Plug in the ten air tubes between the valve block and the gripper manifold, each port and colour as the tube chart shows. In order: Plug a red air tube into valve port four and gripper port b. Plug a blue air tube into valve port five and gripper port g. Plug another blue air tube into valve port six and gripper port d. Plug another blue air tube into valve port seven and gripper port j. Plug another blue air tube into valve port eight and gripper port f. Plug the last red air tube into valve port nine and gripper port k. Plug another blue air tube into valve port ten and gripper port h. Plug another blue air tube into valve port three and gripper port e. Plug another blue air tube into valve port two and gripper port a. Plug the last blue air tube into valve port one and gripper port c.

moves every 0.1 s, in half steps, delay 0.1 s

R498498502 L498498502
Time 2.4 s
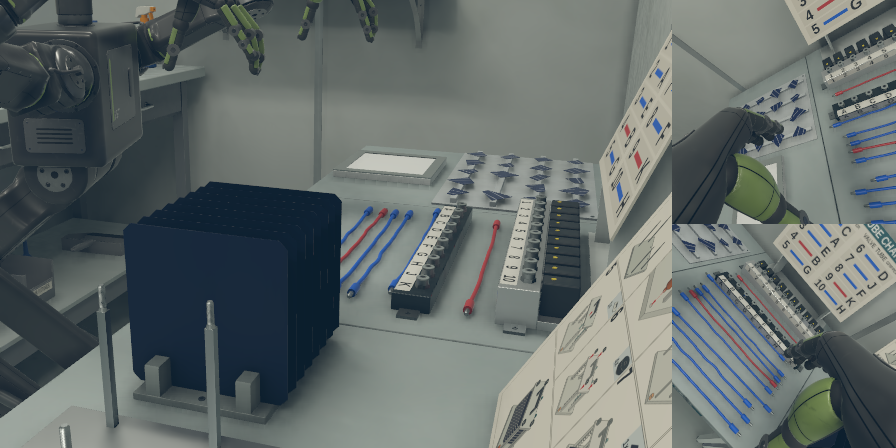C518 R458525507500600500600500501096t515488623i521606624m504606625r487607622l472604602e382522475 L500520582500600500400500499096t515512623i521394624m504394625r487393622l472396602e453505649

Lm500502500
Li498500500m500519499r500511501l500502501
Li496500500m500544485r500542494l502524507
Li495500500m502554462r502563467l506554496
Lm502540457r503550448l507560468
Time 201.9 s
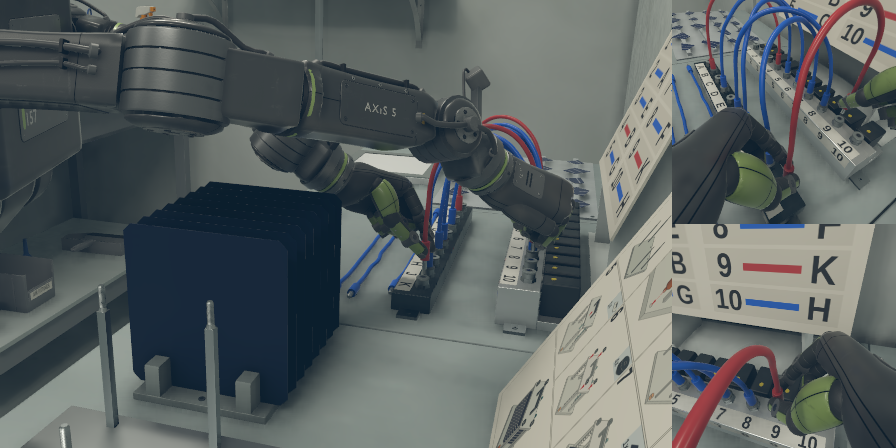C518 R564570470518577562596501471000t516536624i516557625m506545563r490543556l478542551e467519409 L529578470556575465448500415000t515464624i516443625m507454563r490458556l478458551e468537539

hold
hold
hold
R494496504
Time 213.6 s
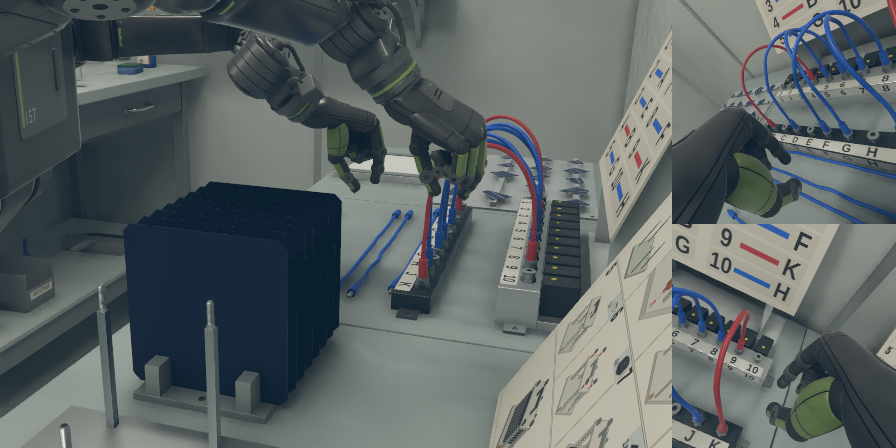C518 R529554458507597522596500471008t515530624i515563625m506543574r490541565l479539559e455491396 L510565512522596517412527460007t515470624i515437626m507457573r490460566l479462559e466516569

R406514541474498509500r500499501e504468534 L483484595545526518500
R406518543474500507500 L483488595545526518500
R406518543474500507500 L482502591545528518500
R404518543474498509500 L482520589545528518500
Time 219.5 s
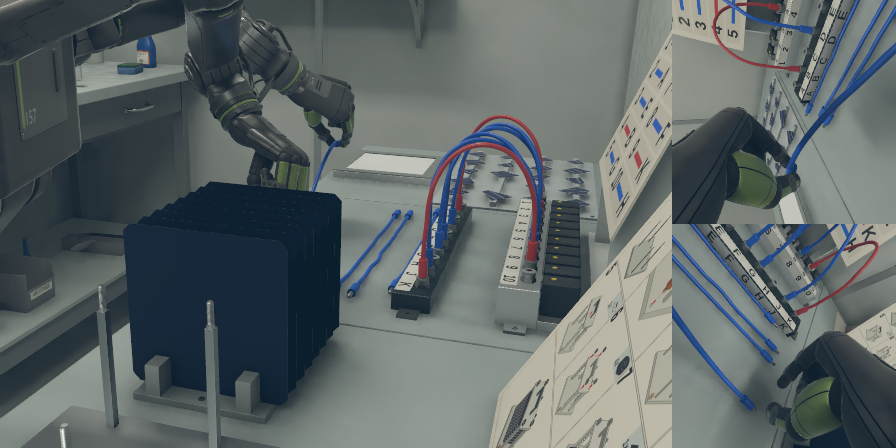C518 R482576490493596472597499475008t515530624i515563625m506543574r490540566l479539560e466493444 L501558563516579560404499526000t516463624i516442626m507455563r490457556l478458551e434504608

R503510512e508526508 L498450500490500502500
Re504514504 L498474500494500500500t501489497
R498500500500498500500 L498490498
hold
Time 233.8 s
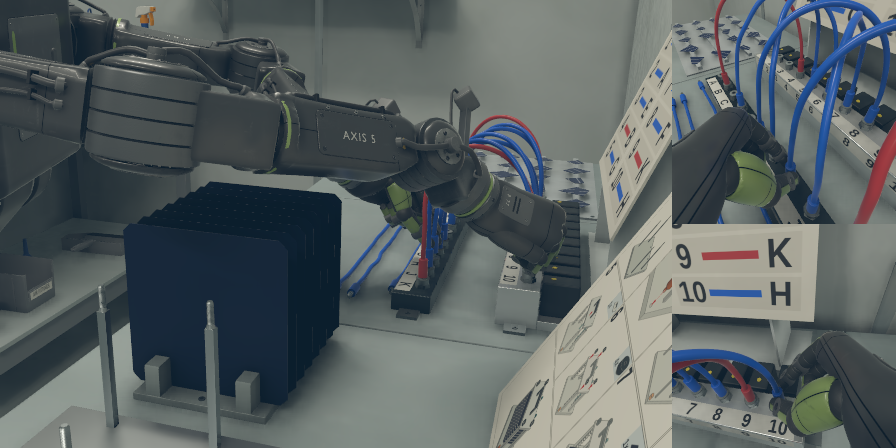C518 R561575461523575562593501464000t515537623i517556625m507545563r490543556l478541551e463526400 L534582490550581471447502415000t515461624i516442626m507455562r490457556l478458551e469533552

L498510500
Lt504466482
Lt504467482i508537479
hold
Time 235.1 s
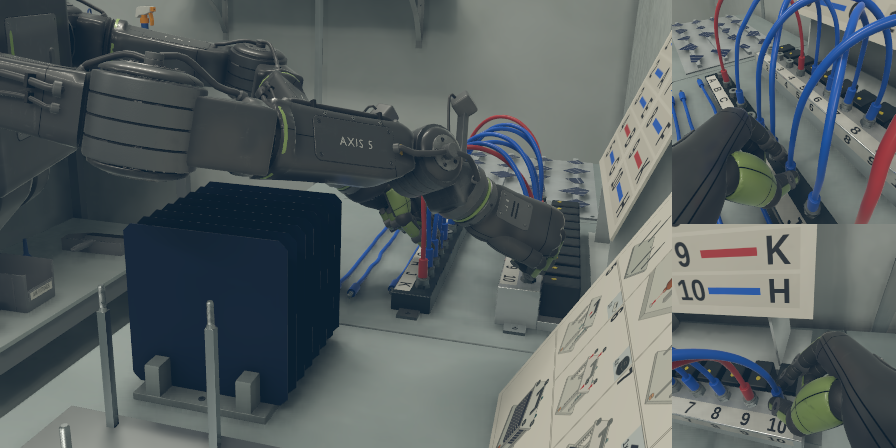C518 R561576461524574563593501464000t516537623i517556625m507545563r490543556l478541551e463527400 L534584490551581471447503415000t516461624i516442626m507455563r490457556l478458551e468535552

R496522500 L498520500
R498518500 L498514500
R498514500 L500508500
R498508500 L500506500
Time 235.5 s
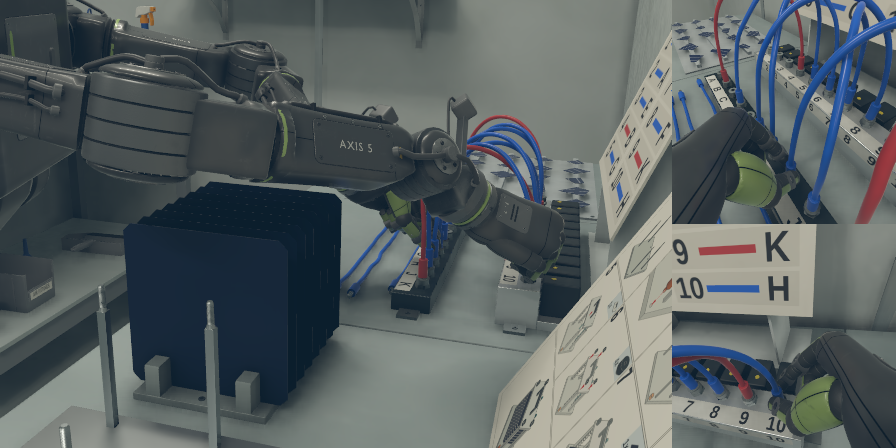C518 R561576460524574563593501464000t516537623i517556625m507545563r490543556l478541551e463527400 L534584490551581471447503415000t516461624i516442626m507455563r490457556l478458551e468535552

L498504500
hold
L498506500
hold
R496508500
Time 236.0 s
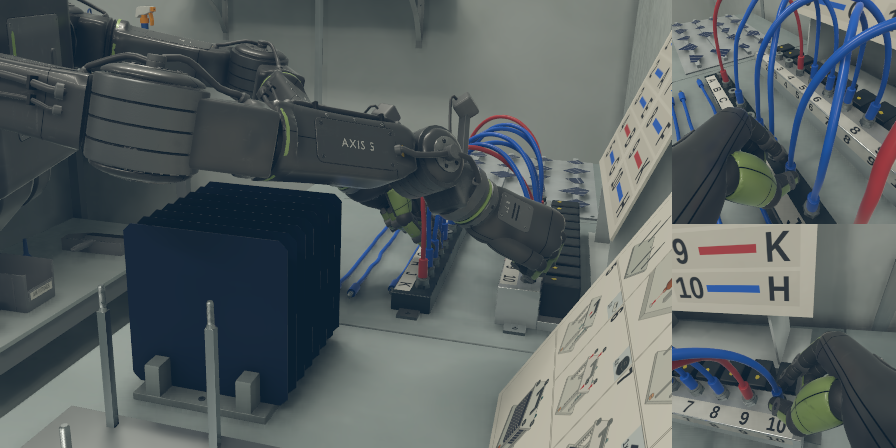C518 R561576461523575562593501464000t516537623i517556625m507545563r490543556l478541551e463527399 L534584490550581471447502415000t516461624i516442626m507455563r490457556l478458551e468534552

R498504500 L498502500
R498500500e500490502 L498498500
R498494500 L498494500
R498490500 L498492502
Lt504473487i506531485m500500499
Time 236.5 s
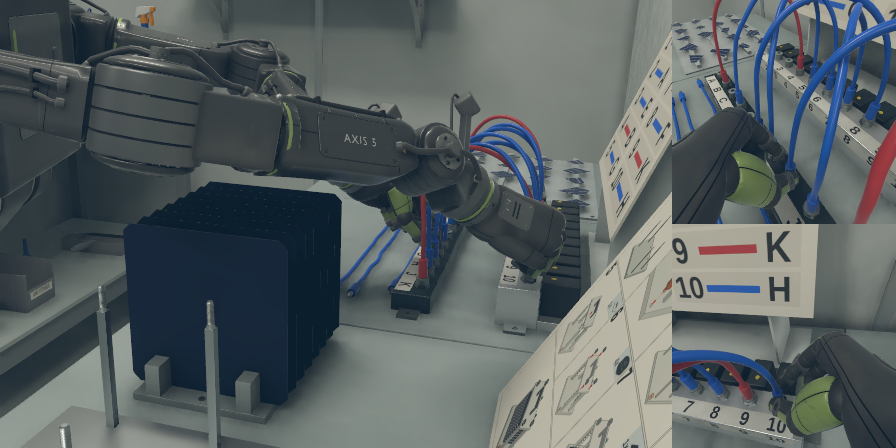C518 R561576461523575562593502464000t515537623i517556625m507545563r490543556l478541551e463525399 L534583490550582471447502415000t515461624i516442626m507455563r490457556l478458551e468534552

Lt503480492i504523490r500499499l500499499
hold
Lt504477490i504526488
Lt505473488i503529486l500501501
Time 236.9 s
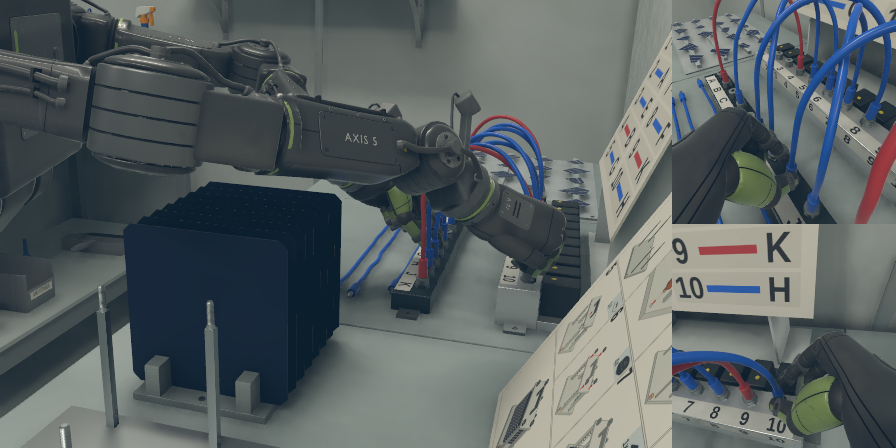C518 R561576461523575562593502464000t515537623i517556625m507545563r490543556l478541551e463525399 L534583490549582471447502415000t515462624i517442626m507455562r490457555l478457550e468534552

Rt504525489i504475488 Lt504478491i502524490
Rt501509497i501491497 Lt502492498i502508498l501500500
R496494500t500499500i500501500 L496496502t501501500i502499500l500499499
R496496496t500497500i500503500 L494498502t501503500i502497500
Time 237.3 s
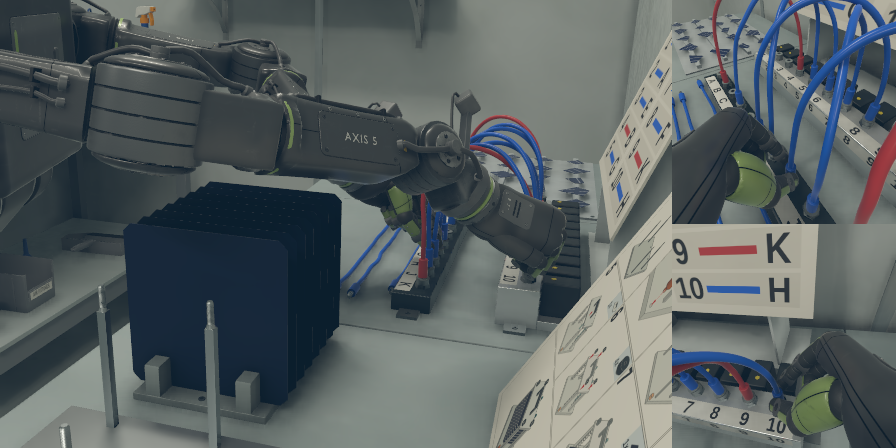C518 R561576460523575562593502464001t514535624i516557625m507545563r490543556l478541551e463525399 L534583490550582471447502415000t514463624i517441627m507455562r490456555l478458550e468534552

R494496492t501496500i500504500 L490500504t501505500i501495500
R489492479496500500500 L481496511502502502500t501506500i499495499m500501505r500501502l500501501
R484484467490498500500t500498500m500500501r500500501l500500501 L471488517504506502500i498497499m500501509r500501505l501502504
R480466459480496503500t500499500i499502500m500500502r500499502l500499503 L465472522510512505500t500502500i498500499m499501509r500503508l501502505e500474532
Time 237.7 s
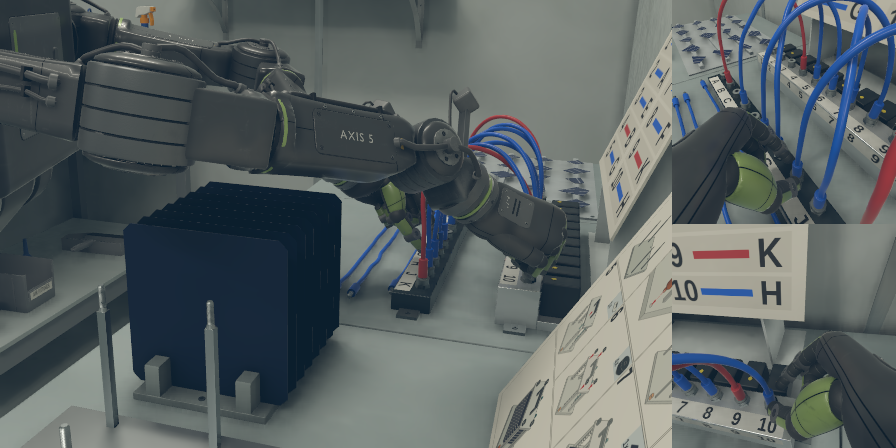C518 R559573454522578558593500464006t515531624i516561625m507545564r490543557l478541551e461524396 L529581492548583471444503417008t515469624i517435626m507456569r490458558l478459552e468533556

R476450459472492505500m500499507r500498506 L463460522516518509500i498501500m499500506r500501504l501502506e500460534
R469444472466490506500m500499505r500499504l501498505 L465454520519522511500m500501503r500500502l500501504e499456528
R459446490464490506500m500498505l500500503 L469452522521526513500m500500502r500500502l500500503
R449454513462490508500m500499504r500500502l500500503 L467454526523528515500m500500502
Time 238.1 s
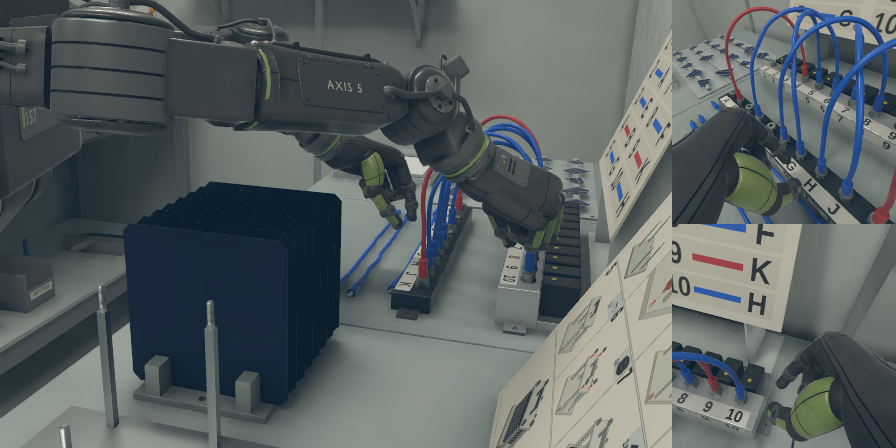C518 R552562448516591538596496471006t515531624i516563625m507543570r490541561l478540556e459513392 L522572497536590477430510429007t515469624i515436626m506457573r490459563l478460558e468524563

R439458529462490508500l500500502e501446514 L465458528523526515500r500500502l501500502
R432460539462490508500t500500501r500500502e503444522 L462462532521526513500r500500502
R432462539462490508500m499501502r500500502l501500501e503448526 L462466534521526513500
R430466534462490506500r500500502l501500501e503452528 L462466534523526513500l500501501
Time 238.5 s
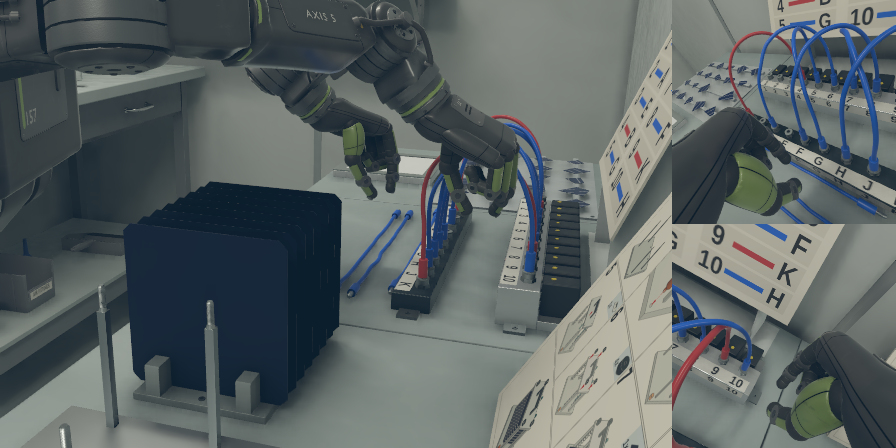C518 R537555454509599512598493480007t515531625i516563625m506543573r490541564l478540558e458502395 L513564504523596487417513446007t515469624i515436626m506457574r490459565l479460559e465516571

R425472528462490506500e499454526 L462466534523526513500r500501501
R423478516462490508500r500499501l500499501e497458524 L460466532523526515500
R420482510462490508500r500499501e495460520 L460466532523528515500
R418484506462490508500e495460522 L462468532521528513500
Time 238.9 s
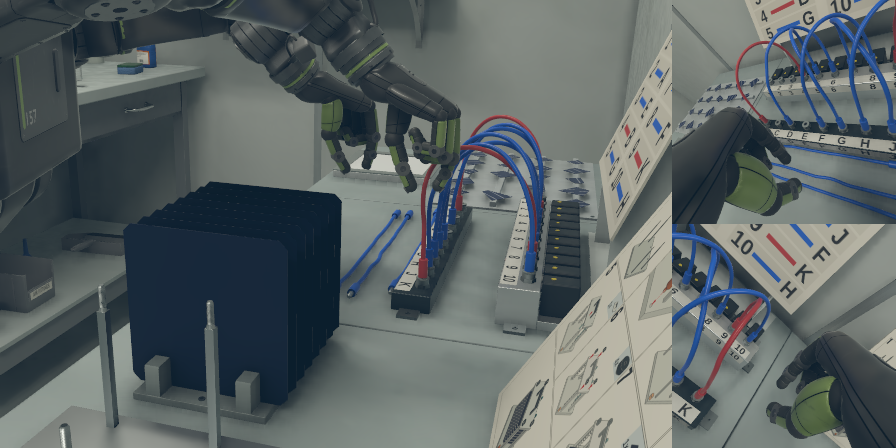C518 R523551456506599488599493487007t515531625i516563625m506543574r490540565l478539559e457492399 L506558511513599499407511464007t515469624i515436626m506457574r490460566l478461560e461508578

R416486506462490508500 L462468532521526513500
R418486506462490508500 L460468532523526513500
R418486504462490508500 L460468532523526513500
R420486504462490508500e496462538 L461468530523526513500
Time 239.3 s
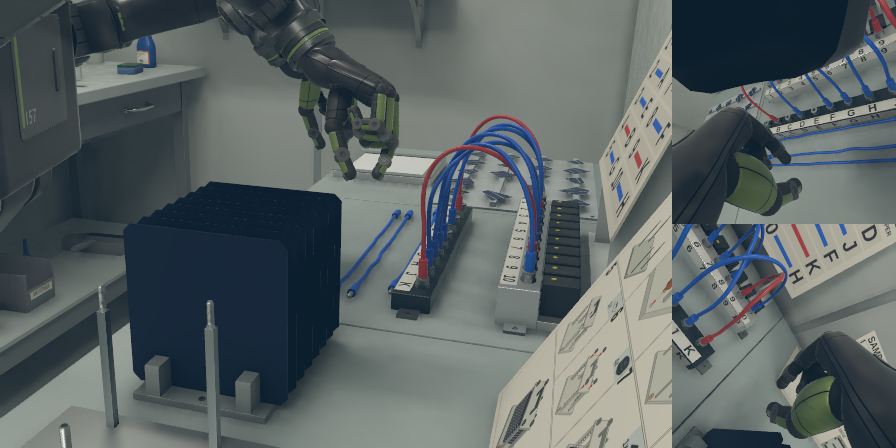C518 R505548455503592461600495497007t515531625i516563625m506543574r490540566l478539559e456484404 L497552518504599513401506485007t515469624i515436626m506457574r490460566l478461560e456502584

R424488504466492508500e496464542 L463470528521524513500
R440492505474494505500 L471476521514518509500
R460494502482496503500 L481484515510512507500
R480496501490498502500 L490492506
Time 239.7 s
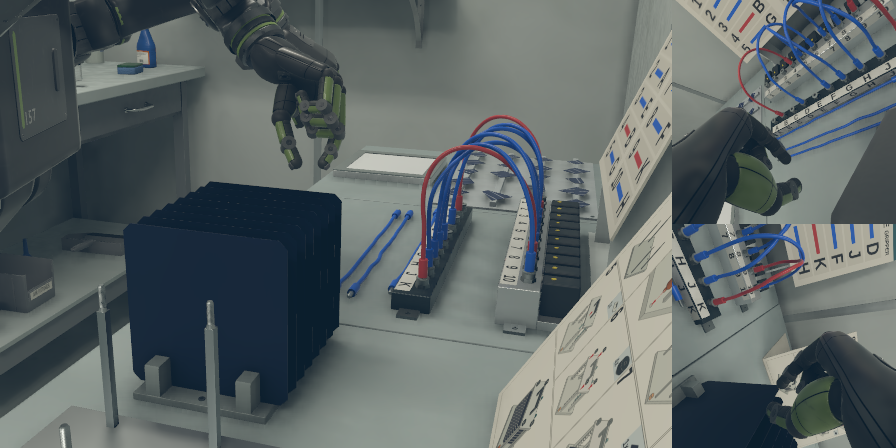C518 R492545455503582443600498503007t515531625i516563625m506543574r490540566l478539559e455478411 L491547524499597525400499500007t515469624i515436626m506457574r490460566l478461560e453499588

hold
hold
hold
hold
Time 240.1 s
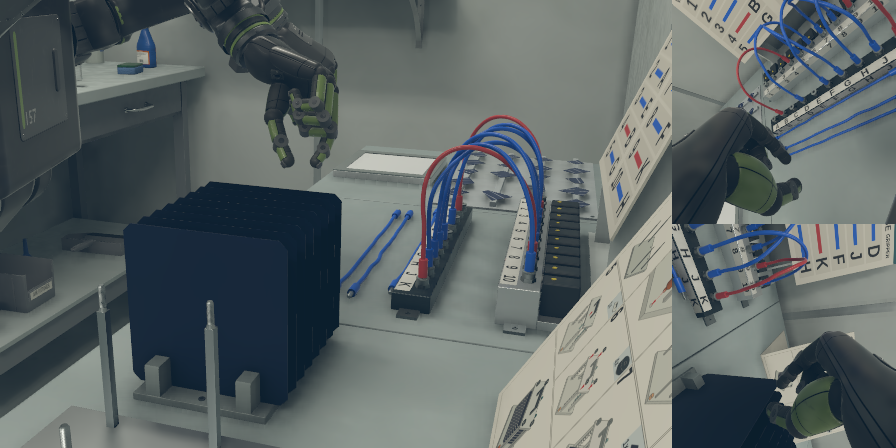C518 R492545455502582442600499502007t515531625i516563625m506543574r490540566l478539559e455478412 L491547524499597525400499500007t515469624i515436626m506457574r490460566l478461560e453498588

R498500498 L498498498
L498498496
hold
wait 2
B500502499
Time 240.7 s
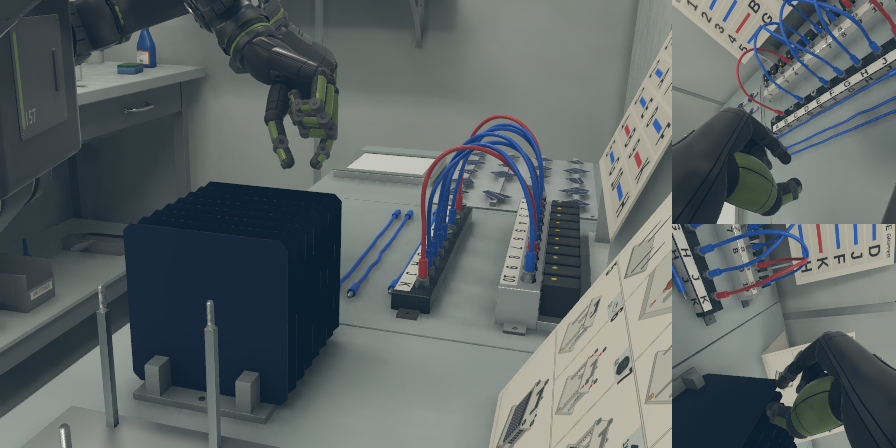C518 R492546455502582442600499502007t515531625i516563625m506543574r490540566l478539559e455478411 L491547524499597525400499500007t515469624i515436626m506457574r490460566l478461560e453498588

B500506496
B500513492
B500520488
B500526484
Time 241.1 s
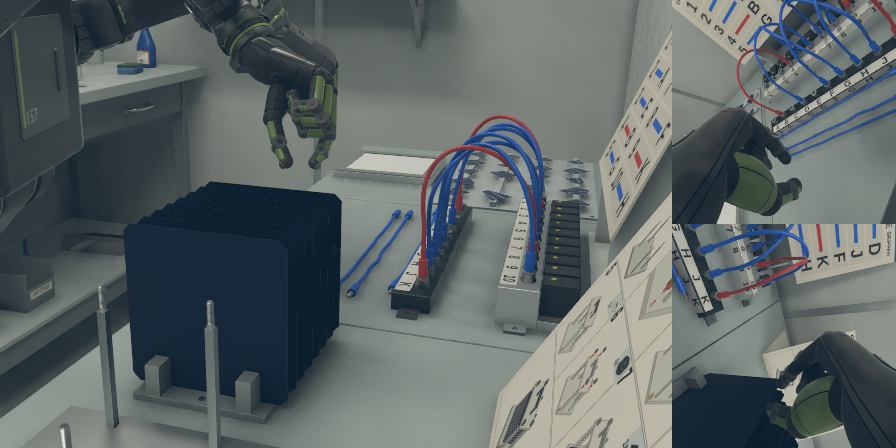C518 R491546457501582443600499500007t515531625i516563625m506543574r490540566l478539559e454478415 L491547525500597526400499502007t515469624i515436626m506457574r490460566l478461560e455498591

B501532481
B501539477
B501544473
L498498502 B501549470
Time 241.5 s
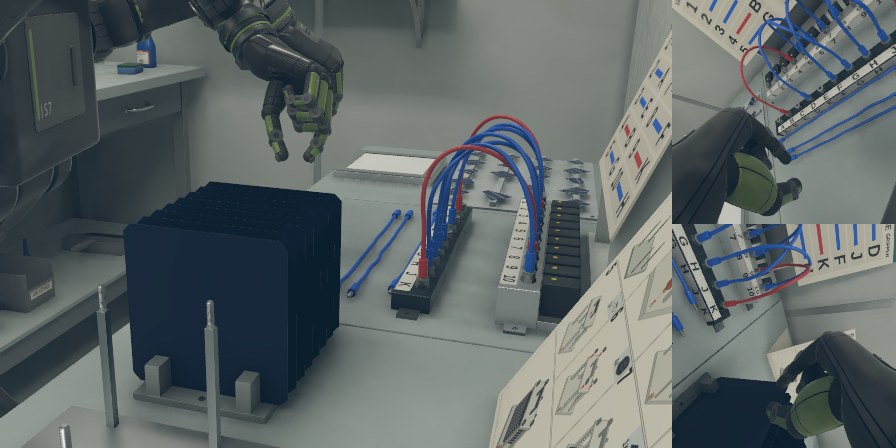C518 R489546466497582443600499493007t515531625i516563625m506543574r490540566l478539559e449478427 L494547535502597525400499509007t515469624i515436626m506457574r490460566l478461560e462498602

B501552468
B502557466
B502560464
B502563462
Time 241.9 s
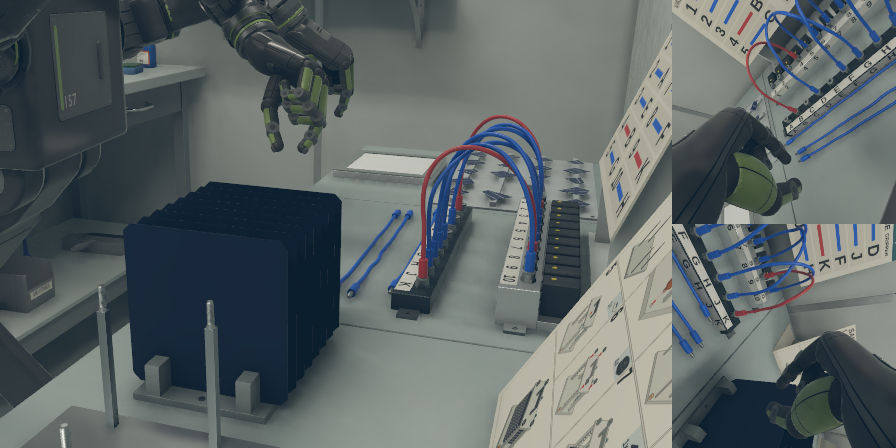C518 R487546482490582443598499482007t515531625i516563625m506543574r490540566l478539559e443478444 L500547549505597525402499521007t515469624i515436626m506457574r490460566l478461560e475498618

B502565460
B503566459
B503566460
B502566460
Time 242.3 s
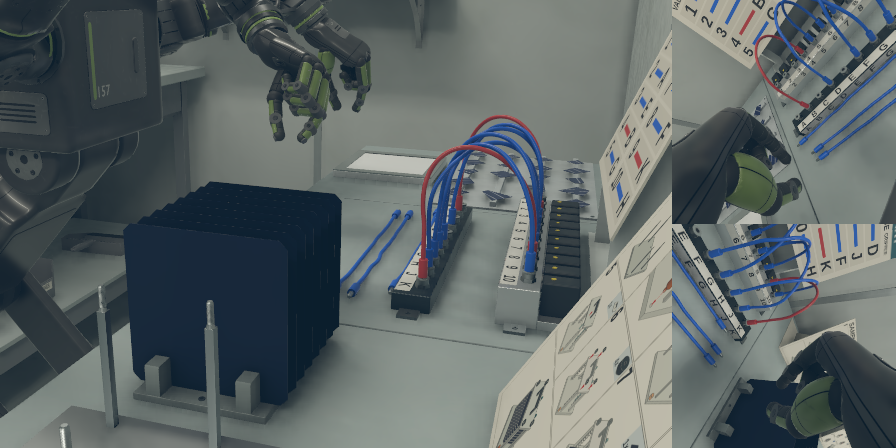C518 R487545498483582445595499470007t515531625i516563625m506543574r490540566l478539559e438478466 L508547563508597524405499532007t515469624i515436626m506457574r490460566l478461560e491498634

B502565460
B502565461
B502562463
B502559464
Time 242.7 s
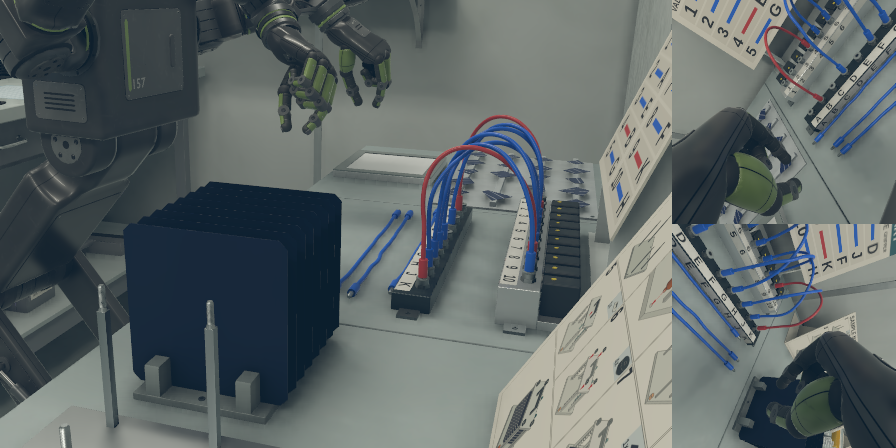C518 R488545512478582447592499460007t515531625i516563625m506543574r490540566l478539559e437478487 L516547574510597523409499542007t515469624i515436626m506457574r490460566l478461560e509498648

B502555466
B502551469
B501546472
B501542474
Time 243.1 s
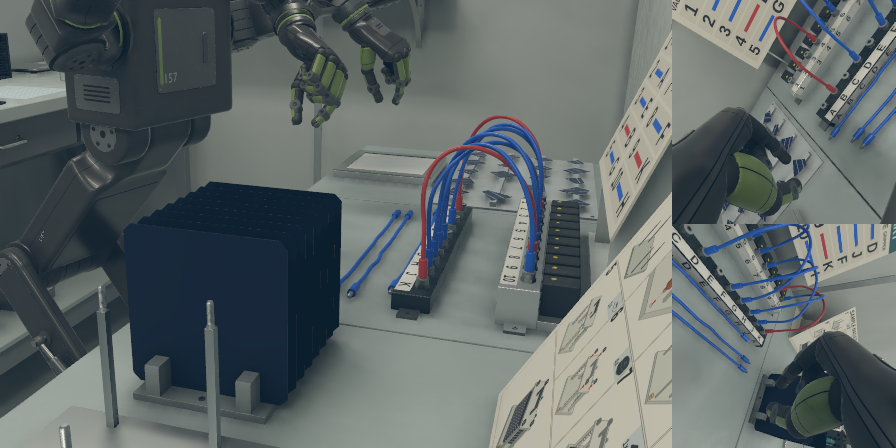C518 R491546525472582450587499451007t515531625i516563625m506543574r490540566l478539559e437478504 L525547584512597522414499551007t515469624i515436626m506457574r490460566l478461560e524498658

B501536478
B500530482
B500523486
B500517490
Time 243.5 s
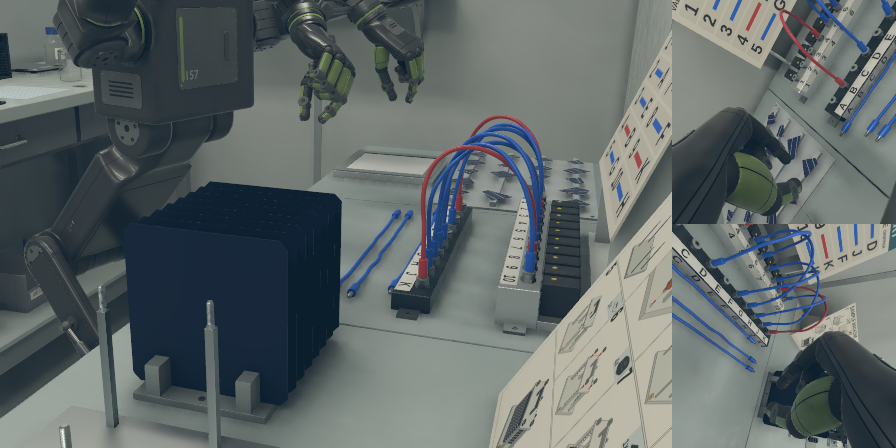C518 R493545531470582451584499446007t515531625i516563625m506543574r490540566l478539559e438478515 L530547589513597521417499555007t515469624i515436626m506457574r490460566l478461560e534498663

B500510494
hold
hold
hold
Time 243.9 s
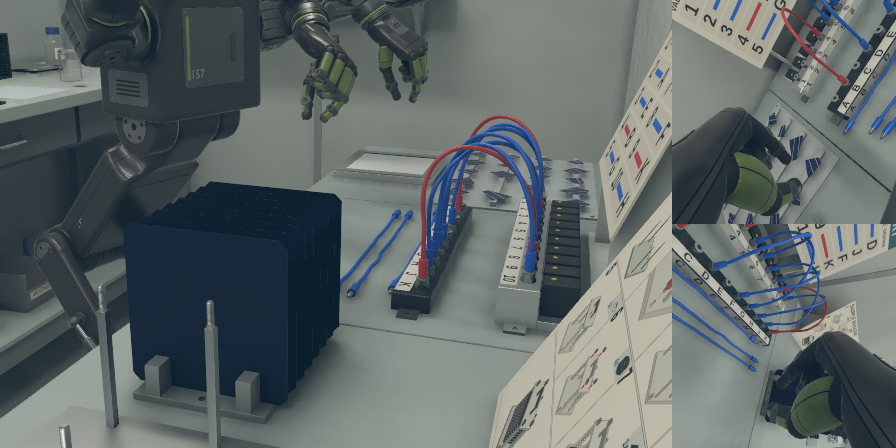C518 R493546532469582451584499446007t515531625i516563625m506543574r490540566l478539559e438478517 L531547589514597521417499556007t515469624i515436626m506457574r490460566l478461560e536498663

hold
hold
R502506490498498500500 L496496492500498500500
R503516474496496502500 L491492478500496500500
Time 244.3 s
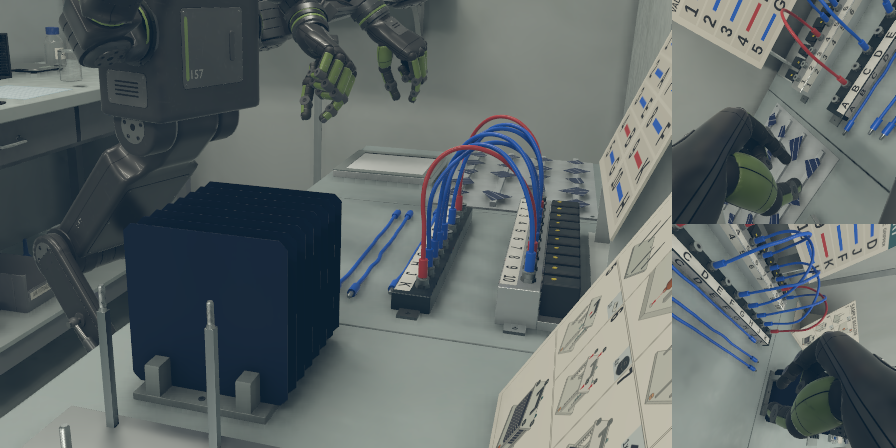C518 R494547531469581450584499446007t515531625i516563625m506543574r490540566l478539559e438478516 L530546588513597521417499556007t515469624i515436626m506457574r490460566l478461560e536498663

R506530450492492504500 L486488457500492500500
R509542431488488505500 L481486443500488500500
R510550421486488505500 L479488435500488500500e482478423
R510554419486486507500 L481496439500488498500e474468427
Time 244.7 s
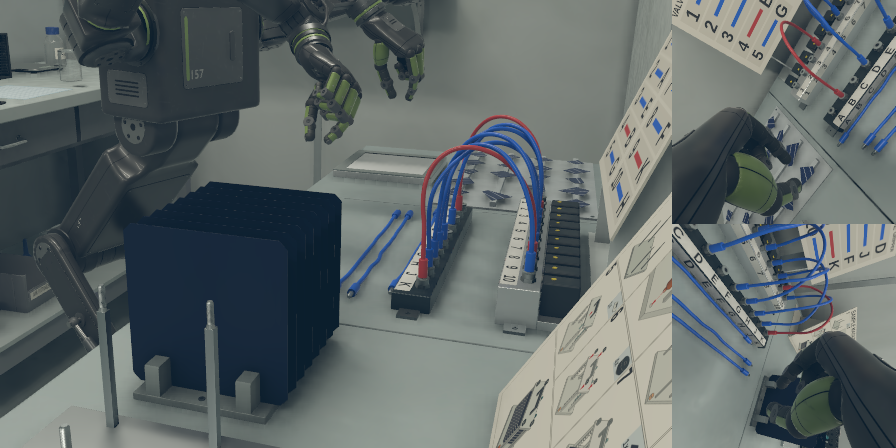C518 R496556515470575441588499453007t515531625i516563625m506543574r490540566l478539559e437484512 L527544576512597523413499548007t515469624i515436626m506457574r490460566l478461560e534495649

R512552419484486507500e491544470 L488514451500486498500e479482439
R512552421484486505500e486566461 L494536464500486498500e490508450
R514552419484486505500e480576459 L503554476500488500500e498528460
R514552419484486507500e478574463 L507564482500488500500e500536468
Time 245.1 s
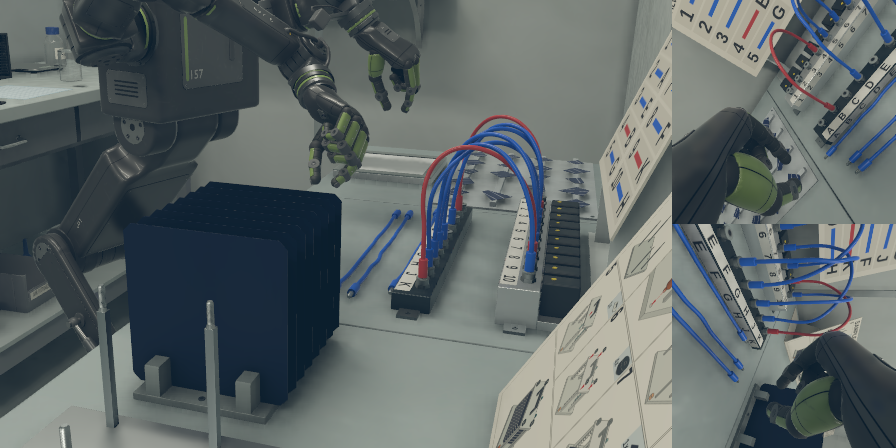C518 R499566499472568432592498461007t515531625i516563625m506543574r490540566l478539559e434497504 L526552569510596524409500541007t515469624i515436626m506457574r490460566l478461560e531495637

R512552423486486507500e476572469 L507568486498486500500e501538470
R511546429486486505500e477562475 L505562488498488498500
R507534446490490502500e487540487 L504546490500492498500
R506520466494494502500e492526492 L502528494500494500500
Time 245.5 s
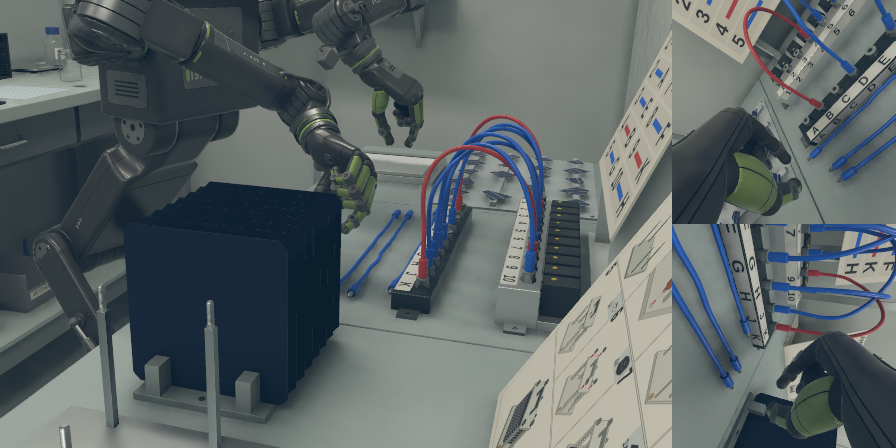C518 R502576483476560424595500469007t515531625i516563625m506543574r490540566l478539559e430509499 L528565565509596525405500533007t515469624i515436626m506457574r490460566l478461560e530502631

R503506486496496500500e494520494 L502512500
hold
hold
hold
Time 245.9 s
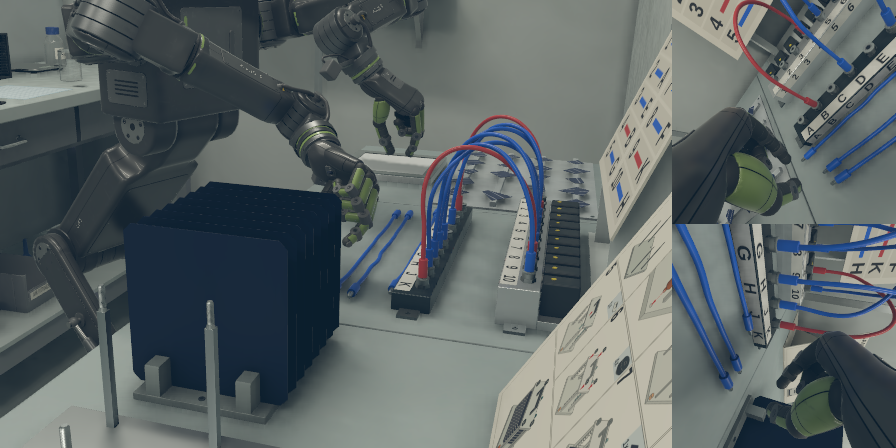C518 R502577481477559422596500471007t515531625i516563625m506543574r490540566l478539559e429511498 L528567565508597525405500531007t515469624i515436626m506457574r490460566l478461560e530503630

hold
R500498502
L500498504
hold
hold
R500496502
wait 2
R500522504500502500500
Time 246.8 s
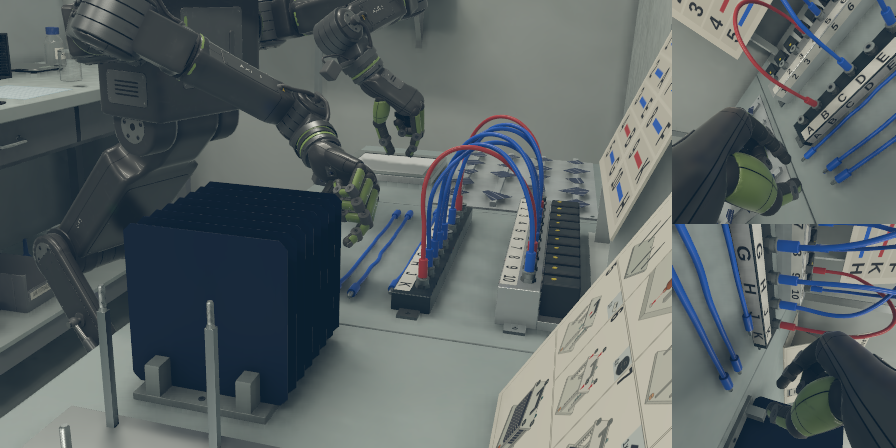C518 R503577481477559422596499471007t515531625i516563625m506543574r490540566l478539559e429511498 L528567565508597525405500531007t515469624i515436626m506457574r490460566l478461560e530503631

R498546504500504500500
R496560504498504500500
R496558504498504500500
R496544506
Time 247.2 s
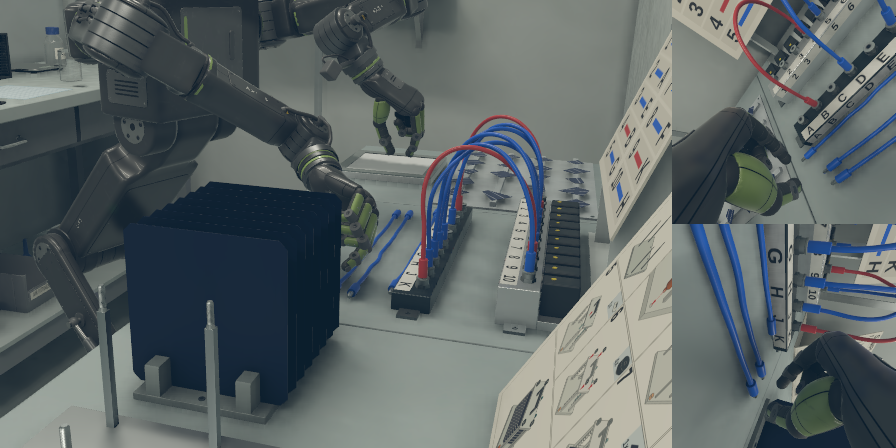C518 R502591481474558423595500468007t515531625i516563625m506543574r490540566l478539559e433519499 L528567565508597525405500531007t515469624i515436626m506457574r490460566l478461560e530503631

R494524506
R492512504e496516498
R492508502e492516496
R496504502e494516498
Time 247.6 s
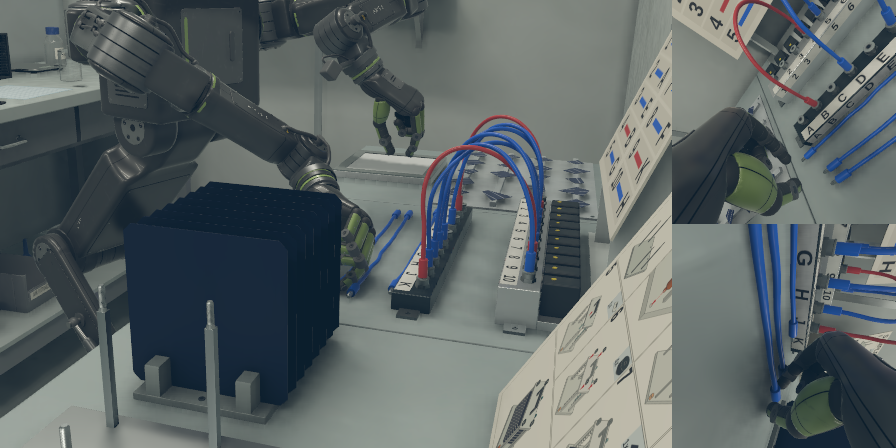C518 R501593482474558423595499468006t515531625i515562625m506543574r490540566l478539559e432523499 L528567565508597525405500531007t515469624i515436626m506457574r490460566l478461560e530504631

Ri499502501e500504500
Ri499501500
R498500504i500501500
hold
